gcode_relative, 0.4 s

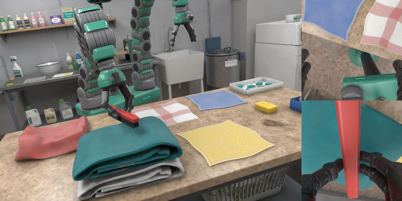R 751 -437 198, 22 0 -98, 4 100 1, 19, tips 0 -19 145, 12 17 147, -12 17 147. L 505 172 347, 0 0 -100, -16 -99 0, 126, tips 0 75 145, 12 -74 147, -12 -74 147. Camera 1372 -803 474, -74 59 -33, 65 75 -12

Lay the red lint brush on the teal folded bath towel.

T1 G91 G1 X24.3 Y-16.7 Z-30.4 A0.1 B-0.2 C-2.1 S3.4
T2 G91 G1 X-0.1 Y0.0 Z-0.1
